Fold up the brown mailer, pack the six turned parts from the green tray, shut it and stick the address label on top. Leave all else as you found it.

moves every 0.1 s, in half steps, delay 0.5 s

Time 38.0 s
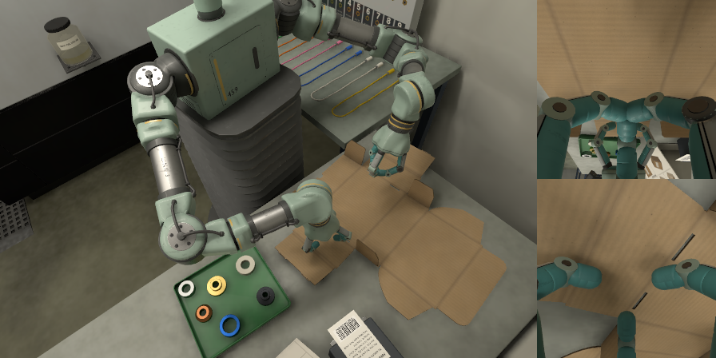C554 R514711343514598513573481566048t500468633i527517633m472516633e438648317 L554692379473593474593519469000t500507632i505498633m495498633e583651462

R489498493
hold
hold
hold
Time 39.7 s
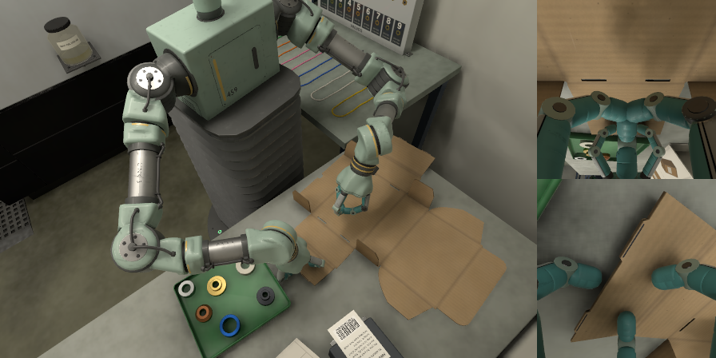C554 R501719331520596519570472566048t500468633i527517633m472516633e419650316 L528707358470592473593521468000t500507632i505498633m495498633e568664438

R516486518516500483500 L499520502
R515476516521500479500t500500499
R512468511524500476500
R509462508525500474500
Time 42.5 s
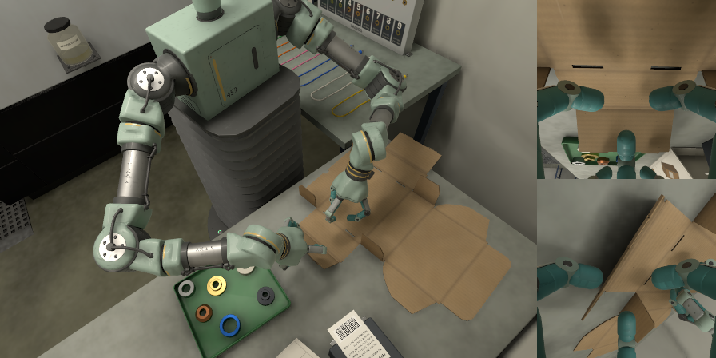C554 R504701336535587533564451560048t500468633i527517633m472516633e415646315 L533705362473593474594519470046t500531633i527484632m473485633e574660444

R554500555486460496500 L582482580518460503500
R553500553491460490500 L577492575515460502500
R550500550494460487500 L572502572514460504500
R548500550495460485500 L566510568512460505500
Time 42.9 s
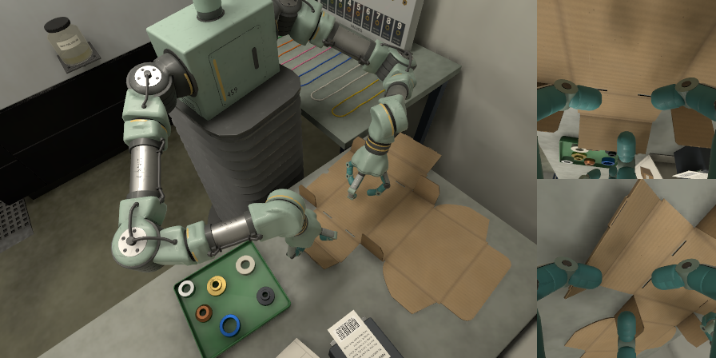C554 R510697340523595522563468571048t500468633i527517633m472516633e428641313 L546699375476594476597521486047t500532633i528484632m473484633e580656455

R548500550495460485500 L566514566510460505500
R548502550497460484500 L563516565510460505500
R547502546498462486500 L565518564510460505500
R536502537498470488500 L566520566509460503500
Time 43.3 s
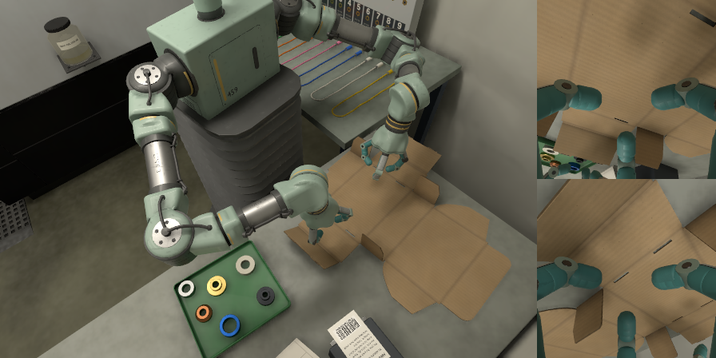C554 R521697351519596518540475588048t500468633i527517633m472516633e445640316 L563696391480596481596523516047t500532633i528484632m473484633e584651472

R525500526498478492500 L568524565509462503500
R510498514498488494500 L568532567507468504500
L569536563505476503500
L560534553504484501500
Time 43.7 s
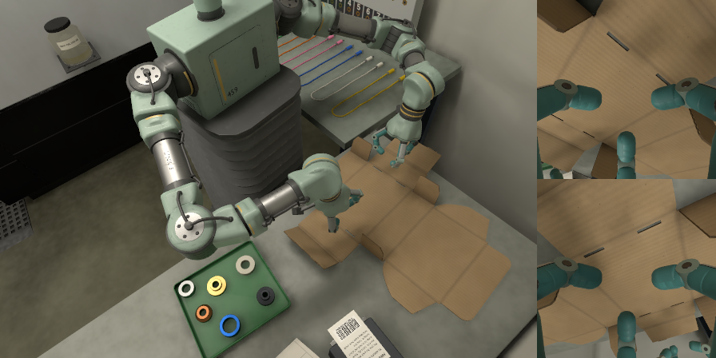C554 R531698360523595521514475596048t500468633i527517633m472516633e454641320 L576699403481597482588525541047t500532633i528484632m473484633e584650485

R498498501 L543526539502488501500
L521514523
hold
hold
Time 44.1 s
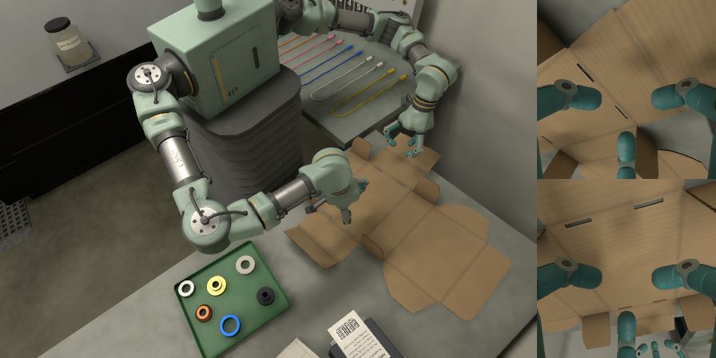C554 R535698365524594523500476597048t500468633i527517633m472516633e457641321 L587704414482597483577524560047t500532633i528484632m473484633e584650492

L498496499
hold
hold
hold
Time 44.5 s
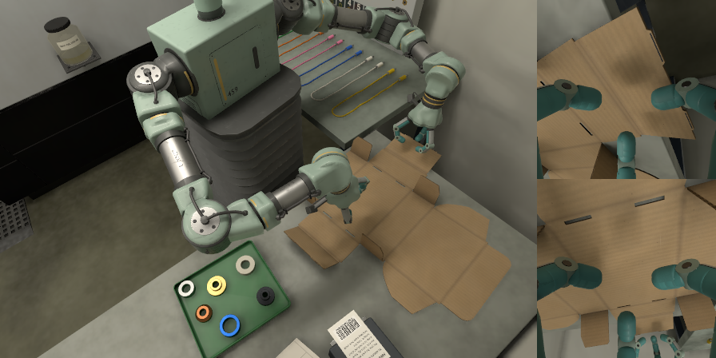C554 R536698365525594523500476597048t500468633i527517633m472516633e457641321 L596709422482597483571524566047t500532633i528484632m473484633e582650498

hold
L496496499
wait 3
R512498513499496498500t500503500i497497500m504498500 L511502507
R530500529499492496500t500504500i496497500m504497500 L523508514500502500500
R555504550498486494500i496497500m504497500 L530520516
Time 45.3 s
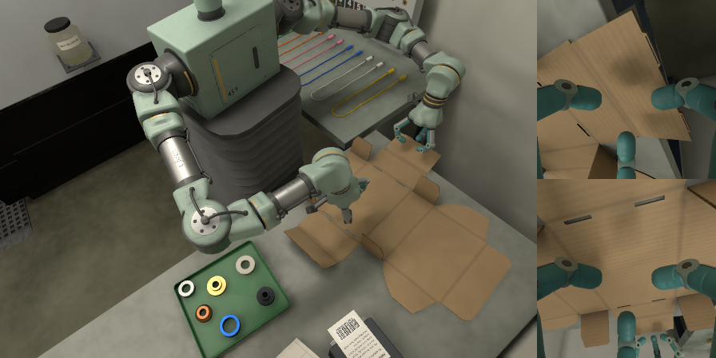C554 R536698365525594523500476597048t500468633i527517633m472516633e457641321 L596709422482597483571524566047t500532633i528484632m473484633e582650498

R570508565500482492500t500503500i496498500m504497500 L525530515500502500500
R581508574499480490500t500506500i496498500m504498500 L513534509500502500500
R582508578498480488500i496498500m504498500 L503532503498502501500
R581508576497482489500i496497500m504498500 L496524499497500503500
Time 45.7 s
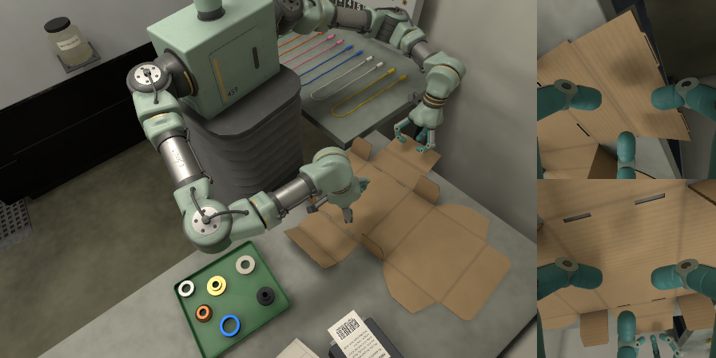C554 R538698367525594524497476597043t500470633i526515633m474515633e460642322 L598710422482597483571524566047t500532633i528484632m473484633e582650498

R579514574498484488500t500503500i496497500m504498500 L495516497497500503500
R578524573500488492500t500503500i496497500m504498500 L496506499
R576536571500494494500t500503500i496498500m504498500 Lm499500500
R573544570t500504500i495498500m504498500
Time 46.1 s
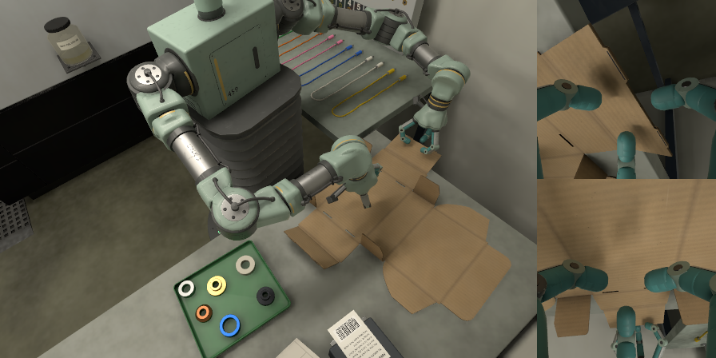C554 R550700378527593526486477596034t500475633i522513633m478512633e470643329 L602715424482597484572525565047t500532633i528484632m473484633e582651498

R571548569501500496500t500504500i495498500m504498500
R560550559t500504500i496498500m504497500
R545550547t500504500i496497500m504497500 L496498499498500501500
R527544527t500505500i496497500m504497500 L492496494497500503500
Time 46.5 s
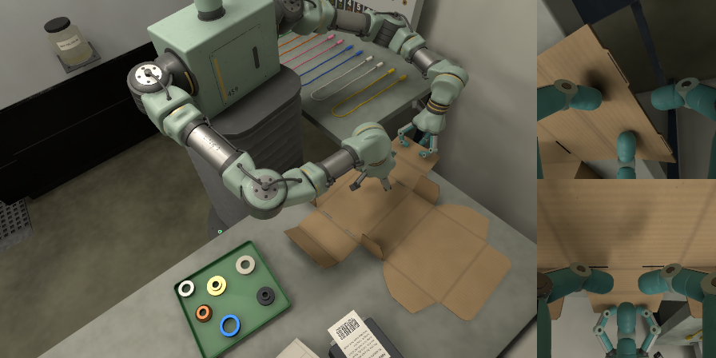C554 R565704391529591528476479595024t500479633i517509633m483510633e483646341 L601719424480596482571527565047t500532633i528484632m473484633e581653497

R512538513t500505500i496497500m505498500 L486494489493500506500
R501530502t500505500i495497500m505498500 L478490484491500511500
R496520499t500505500i495498500m505498500 L475486480486500515500
Rt500504500i496498500m505497500 L478478484481500520500
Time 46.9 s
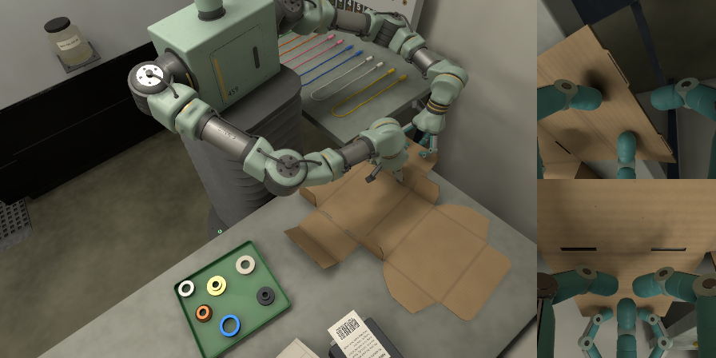C554 R579714404530591529475478594013t500484633i512507633m488507633e496652362 L601719424480596482571527565048t500532633i528484632m472484632e581653497

R494510502t500504501 L484470488478500523500
Rt500499500i500499499m502499498 L489464493477500528500
Rt500507495i490493491m513493489 L489458491475500528500
Rt500514489i480487481m522487478 L483454486473500529500
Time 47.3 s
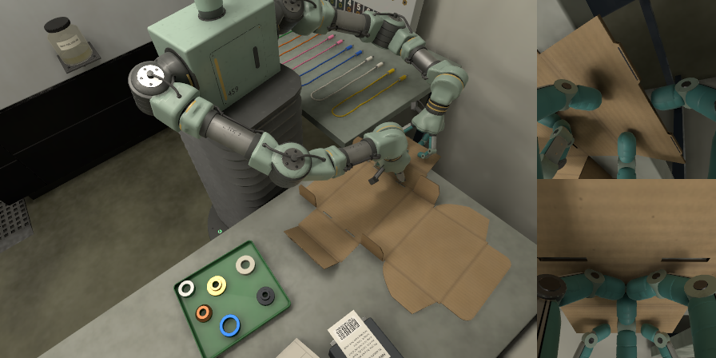C554 R581720406531591529475479594002t500491632i507504632m492505633e497654366 L599718422475594478570533563048t500532633i528484632m472484633e581654497

Rt500519484i475484472m527485469 L475452480473500529500
Rt500519484i476485473m526486472 L466456471476500526500
L460464464480500523500
L461476466484500517500
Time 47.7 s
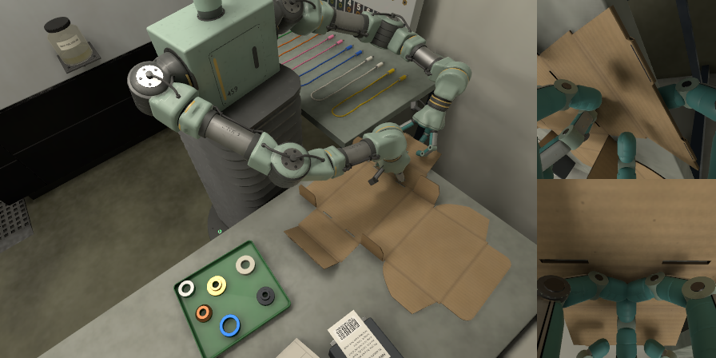C554 R581720406531591528475479595000t500493631i505504632m493504633e497655366 L596712419460584464562554557048t500532633i528484632m472484633e580655498

L467486472489500512500t500498499
L478494484
hold
Lt500498500
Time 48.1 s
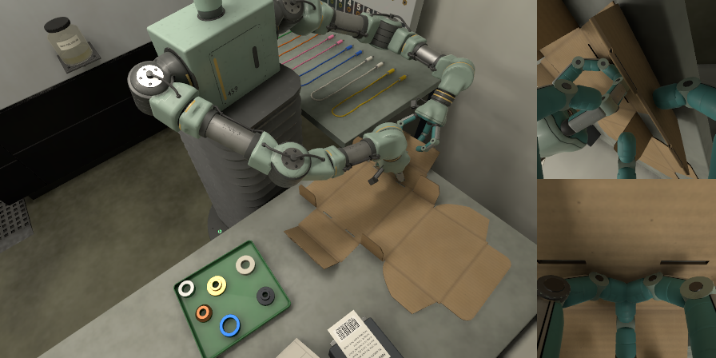C554 R581720406531591529475479594000t500494631i504503631m494503632e497654366 L592704415448572453553570548049t500533633i528484632m472484633e579656499

L496498499
Lt500498500
hold
hold
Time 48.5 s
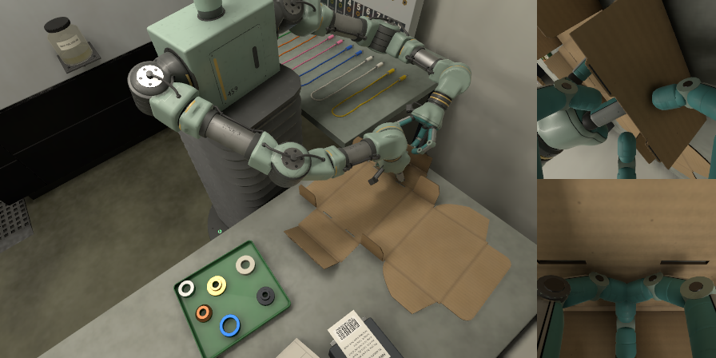C554 R581720406531591529475479594000t500494631i504503631m494503632e497654367 L587702411444565449548576544048t500533632i528484632m472484633e578659498

L504502507503500497500
L513506515508500491500t500498500
L523516522512502486500
L528524525516502483500t500499501
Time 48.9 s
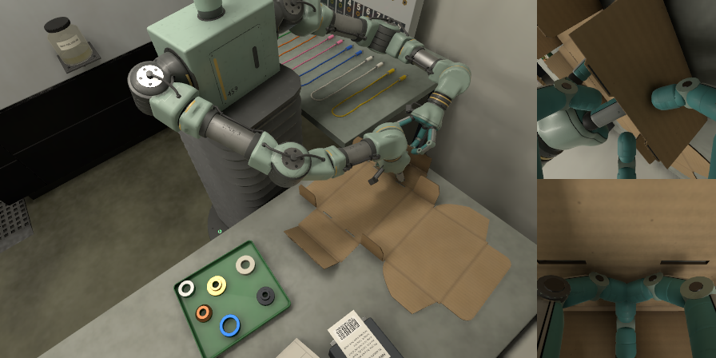C554 R581720406531591529475479594000t500494631i504503631m494503632e497654367 L587702411444565449548576543048t500532633i528484632m472484633e578659498

L526532524518502482500t500500501
R496506499 L518536520516500483500t500500501
R493496496 L509530510512500486500t500501501
R487484491500502500500 L503520503
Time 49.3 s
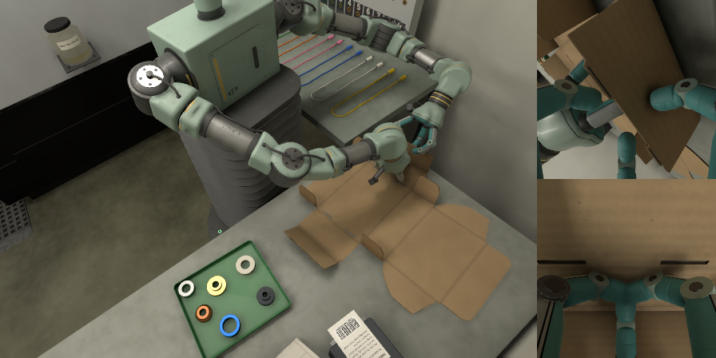C554 R581720406531591529475479594000t500494631i504503631m494503632e497654367 L588703412446568451550573545047t500531632i528484632m472484633e579658498

R473472479499508504500 L498508501503500495500t500501499
R459464466498516509500 L496502499501500498500
R444470452496526516500
R436480448496532520500 L496496501
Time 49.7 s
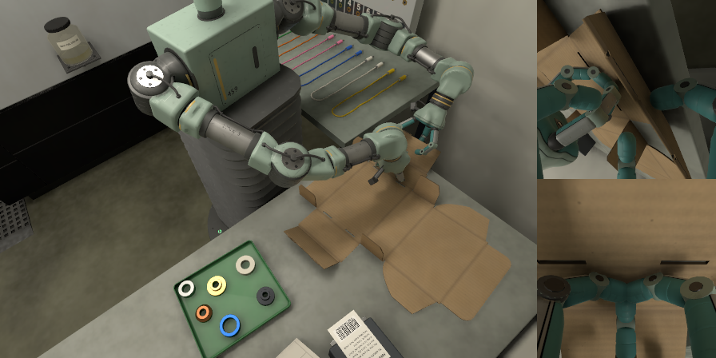C554 R581720406531591529475479594000t500494631i504503631m494503632e497654366 L593710417454578459559562552047t500531633i528484632m472484633e580656498

R435486444496536522500
R435488444496538522500
R435490444496538522500
R436492446496538522500
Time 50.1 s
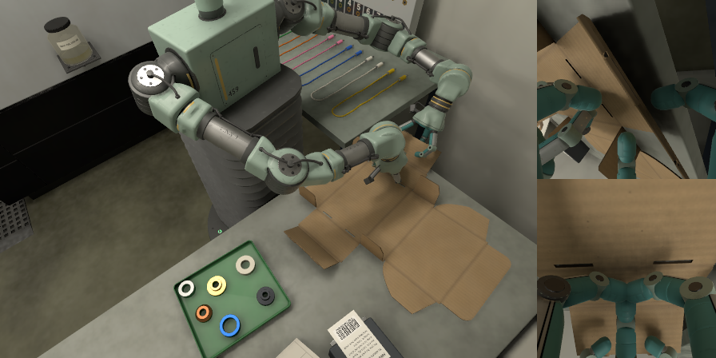C554 R575715400528593525485479596000t500494631i505503632m494503632e493652358 L593712416455580460560560553048t500532633i528484632m472484633e580657498

R439496449496538520500
R441498451495538518500
R444500454494540516500
R447502455494540514500
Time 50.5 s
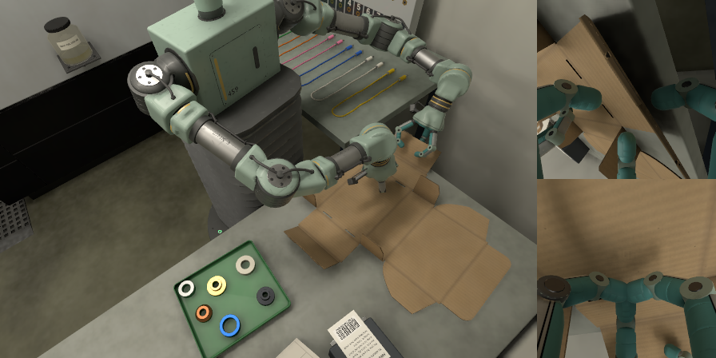C554 R565714391522596518507480598000t500494631i505503632m494503632e490649350 L593712417455580460560560553048t500532633i528484632m472484633e580656498

R447504455492542515500
R447506455492540515500
R449508457494540514500
R452512460496540514500
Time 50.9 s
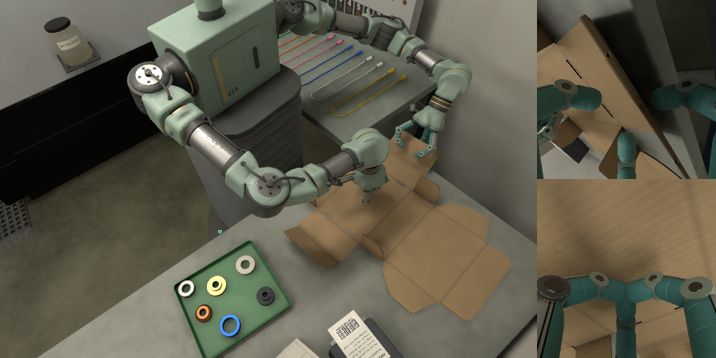C554 R552714380512599510536486592000t500494631i505503632m494503632e483647342 L593712417455580460560560553048t500532633i528484632m472484633e579656498

R462520470495536512500
R475528480496530507500
R487528491497518503500
R494522495
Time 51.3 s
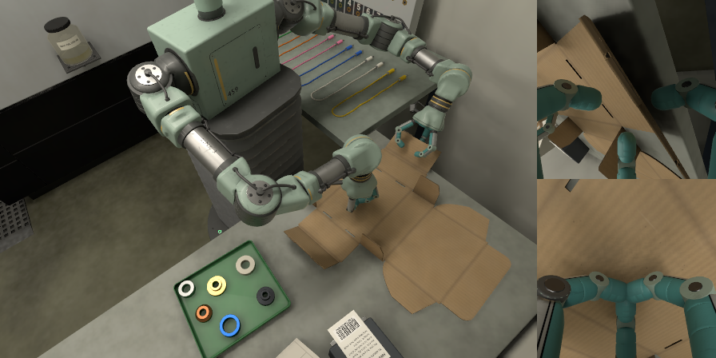C554 R543715372505600503559494580000t500494631i505503632m494503632e479646337 L593712417455580460560560553048t500532633i528484632m472484633e579656498

hold
R496504501
hold
L498498499
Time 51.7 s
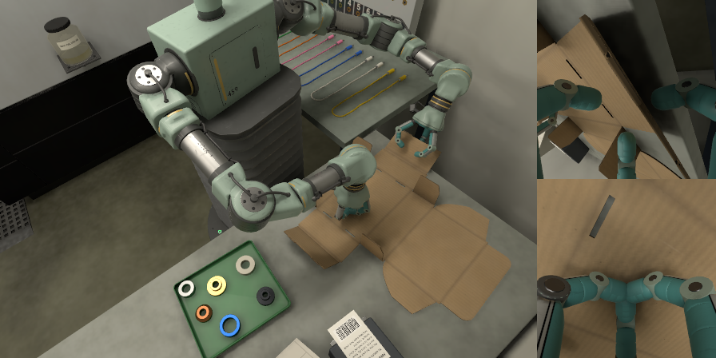C554 R538720367500600501574500567000t500494631i505503632m494503632e476649336 L593712417455580460560560553048t500532633i528484632m472484633e579656498

hold
hold
L492500494e497512490
L486502489499500502500
L481492485
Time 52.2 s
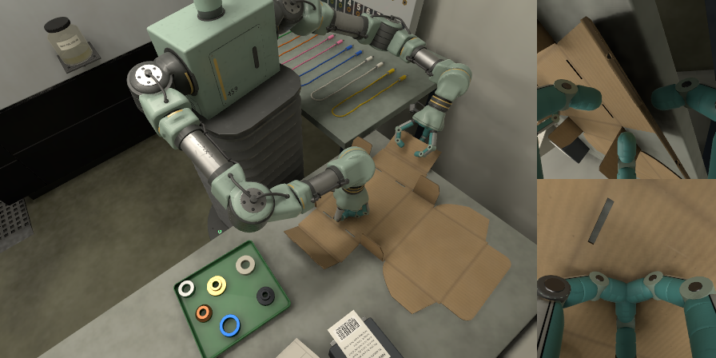C554 R538721367500600500575500567000t500494631i505503631m494503632e476650336 L593712417455580460560560553048t500532633i528484632m472484633e579656498

L479476485
L478458484499500498500
L476448482503500497500
L472442477505500494500
L467440472508500491500
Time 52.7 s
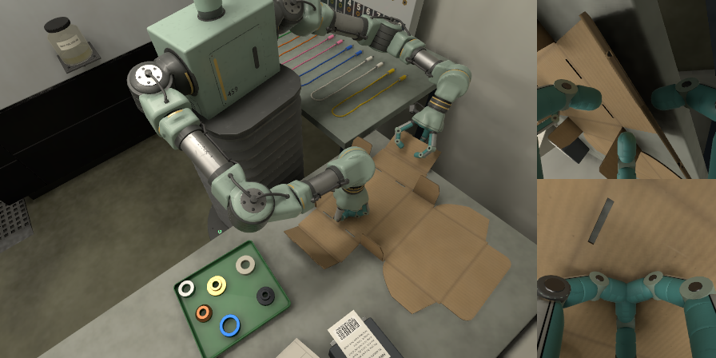C554 R538721367500600500575500567000t500494631i505503631m494503632e476650336 L593713416455580460560560553048t500532633i528484632m472484633e579658497

L461442468509500489500
L456442463509500489500t500498500
L449448457509500489500
L442454453511500488500
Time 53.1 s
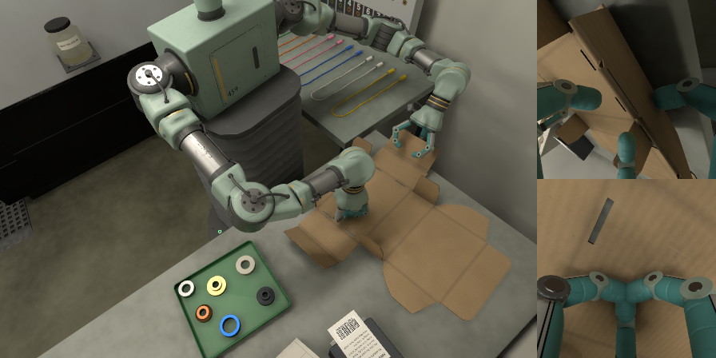C554 R538721367500600500575500566000t500494631i505503632m494503632e476650336 L589706412455580460560560554048t500533633i528484632m472484633e580656497

L438464448511500488500t500497499
L436474446511500488500
L437484444508500491500
L438494446506500492500
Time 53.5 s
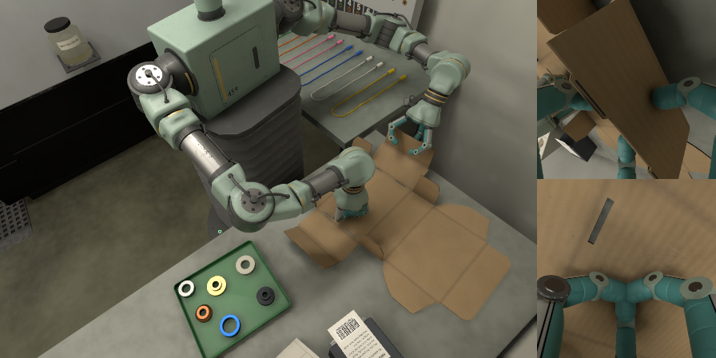C554 R538721367500600500575500567000t500494631i505503632m494503632e476650336 L583697408460585464563553556049t500533633i528484632m472484633e582653494

L438504446
L436514448t500500499
L436528448t500501500
L439540449500500500500
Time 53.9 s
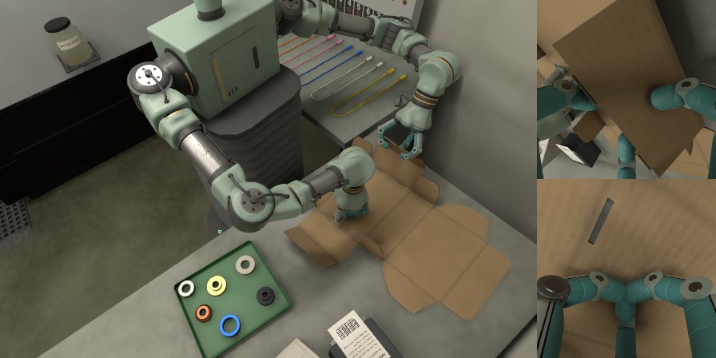C554 R538721367500600500575500567000t500494631i505503632m494503632e476650336 L573690399467589470567545560048t500532633i528484632m472484633e584652484

L449540457t500501501
L463532467t500501501
L478508484t500501501
L490486495500500500500t500501501
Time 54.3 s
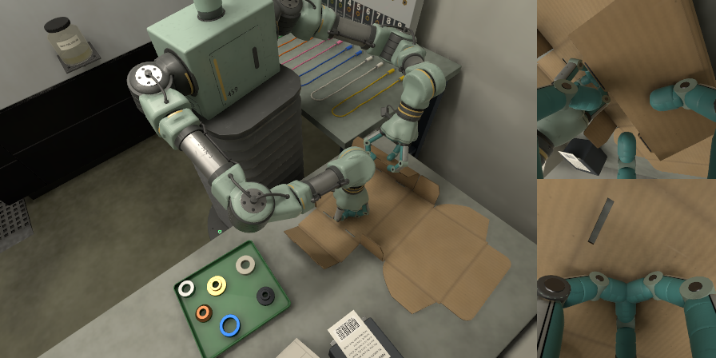C554 R538721367500600500575500567000t500494631i505503631m494503632e476650336 L562691389470591473568541561047t500531632i528484632m472484633e583654473

L498462501501500498500t500501501
R496502501 L498450501503500497500t500500501
R496492499502500499500 L495442497508500491500t500500501
R493478498503500497500 L492442494512500486500
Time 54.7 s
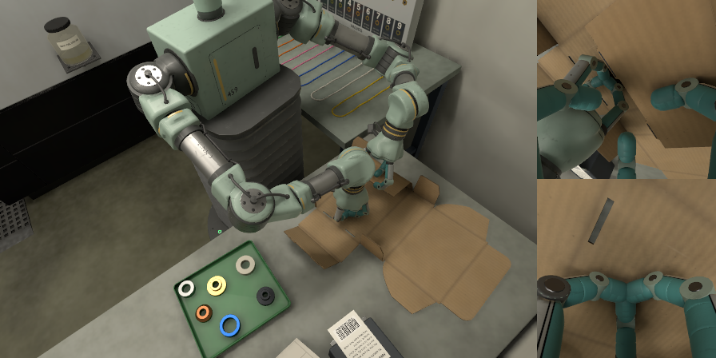C554 R538721367500600500575500567000t500494631i505503632m494503632e476650336 L553698381470591473568540561048t500532632i528484632m472484633e580660464

R488452495508500491500 L490448495516500483500t500499501
R482428495512500486500 L490460495514500485500
R472410498519500480500 L493476498t500499499
R465404500524498474500e423480444 Lt500500498
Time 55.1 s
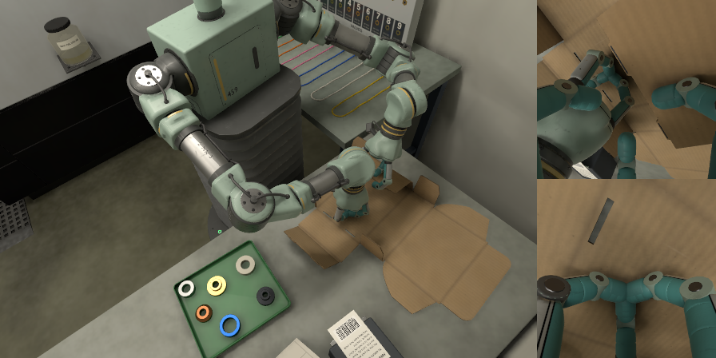C554 R538721367500600500575500567000t500494631i505503632m494503632e476650336 L552692380471592474569539562048t500533634i528484632m472484633e581655461

R451408504527498471500
R440418508528500469500 L499498502499502498500
R421434515528500469500 L501502502501506496500
R410446519530500468500 L502506501502510493500
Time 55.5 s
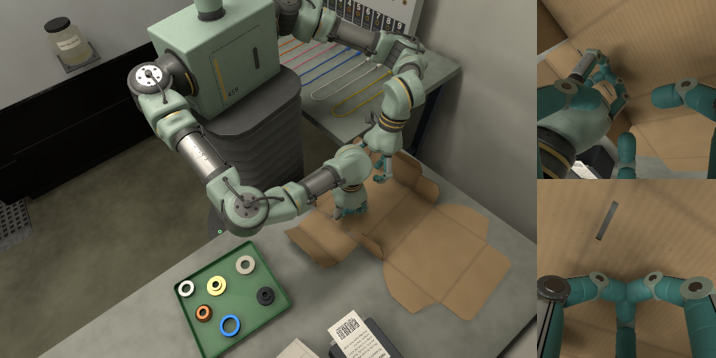C554 R536712367506600505575492566000t500494631i505503632m494503632e469647330 L551684379480596482572527565048t500532635i528484632m472484633e583647453

R406460526530500468500 L506512500505518490500
R412470533530500468500 L511518501508526485500
R430480546528500469500 L513526500509532483500
R449490559529500470500 L513536500509534481500
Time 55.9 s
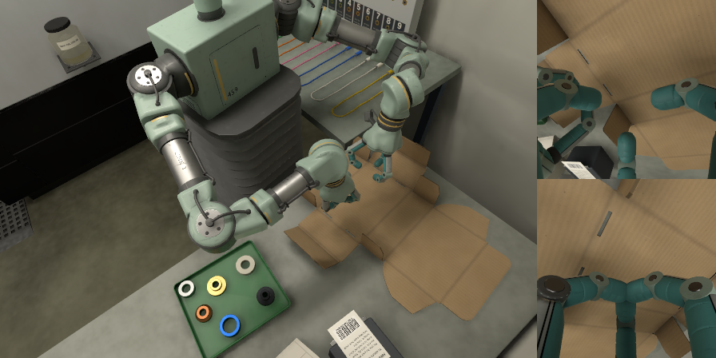C554 R528696368524595521571468563000t500494631i505503632m494503632e450647320 L552684379481597483572526564048t500532633i528484632m472484633e583646453

R465498571528500469500 L509552495507536483500
R474502575530500468500 L504568493507536483500
R476506574528498469500e430564546 L499580490509536487500
R479512569528500469500e433558549 L495582489507534488500
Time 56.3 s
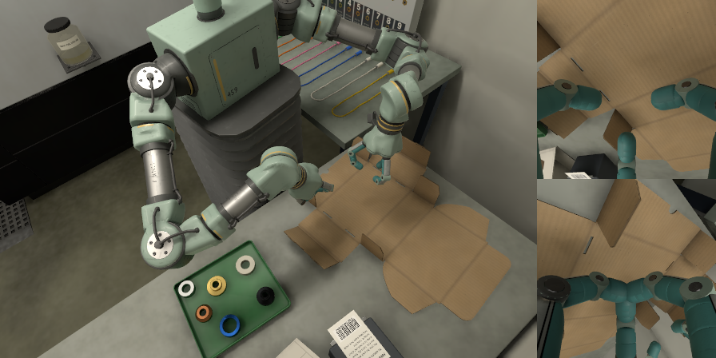C554 R512689373543582538561443555000t500494631i505503632m494503632e425656319 L553687379486598489581518555048t500532633i528484632m472484633e583643451

R482528558525500472500 L495568491505526490500
R487542541524500474500 L494548495504518493500
R492548521516500483500 L498522499501510496500
R495544506511500488500 L498508501
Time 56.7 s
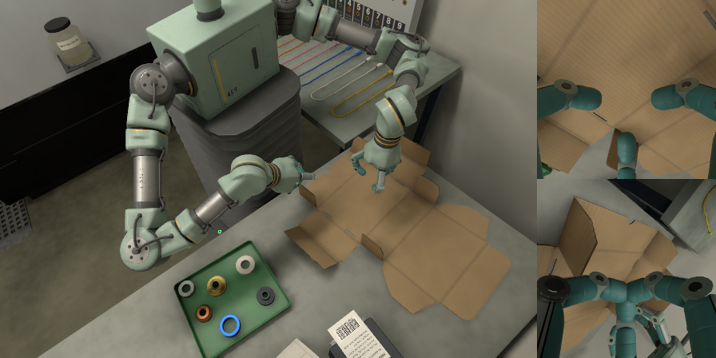C554 R507688384555567549550426545000t500494631i505503632m494503632e414665324 L555695379494600495592508539048t500532633i528484632m472484633e582643447

R500526500
hold
R501500502
hold
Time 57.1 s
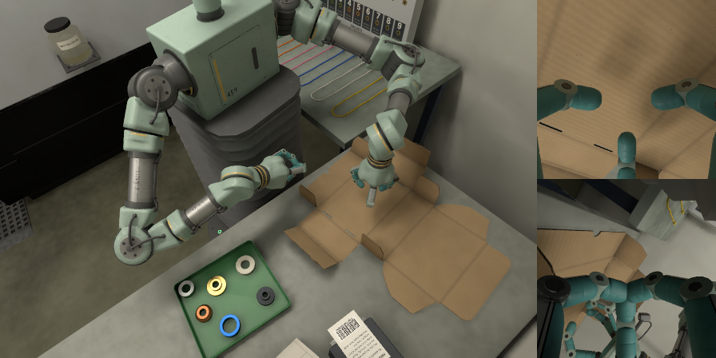C554 R504692395566547559535412531000t500494631i505503632m494503632e402675333 L555708377500600500597500522048t500532633i528484632m472484633e579647443

hold
hold
hold
R499498504 L501498504
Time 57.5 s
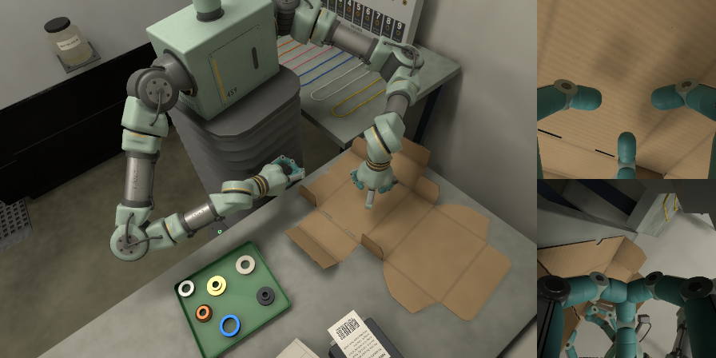C554 R504698395568541561531409527000t500494631i505503632m494503632e398678336 L555710376500600500598500520048t500532633i528484632m472484633e579648442

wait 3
R501502502t500518485i476486474m525486474 Lt500502502i504498505m496497505
R502508501t500509494i485491488m516492488 L499500502t500506510i508495513m492495513
R506516500499500498500t500484511i510505509m491506509 L501506502t500519513i517490513m483490513
R508518500t500467514i530517513m470519514 L501514502t500521511i517490509m483490509
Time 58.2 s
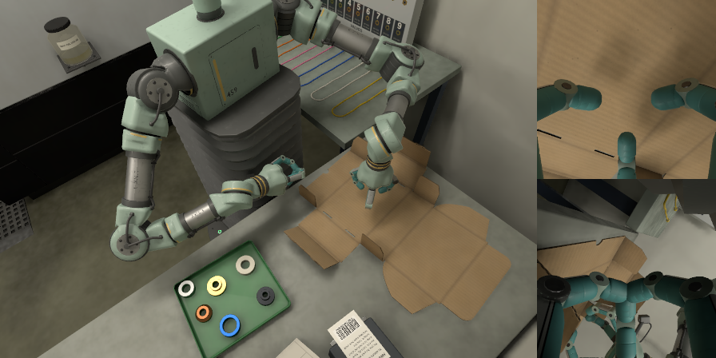C554 R504698395568541561531409527000t500494631i505503632m494503632e398678336 L555710377500600500598500520048t500532633i528484632m472484633e579648443

R506518500t500464513i534519513m468520512 L501524502
R504514499t500474506 L500532500501498502500t500507501
L500532500
L501528502t500502500
R501498502t500499500 L499520502t500501500
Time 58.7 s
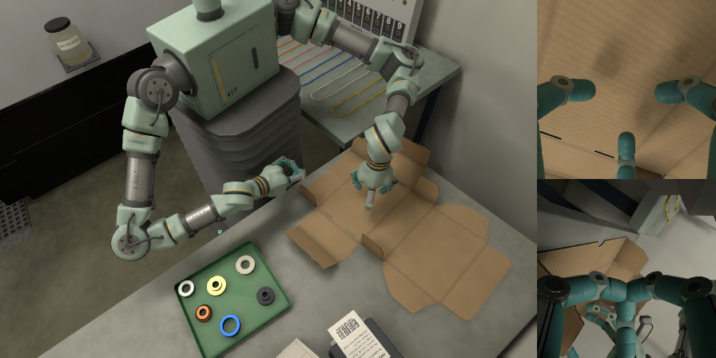C554 R504700395568540561530409527003t500488636i507504636m492504636e398679337 L555711377500600500598500520074t500544644i540477645m460477645e579649443

L499518504t500501500
R503498497503500497500
R503494491507500494500
R506488486508500491500
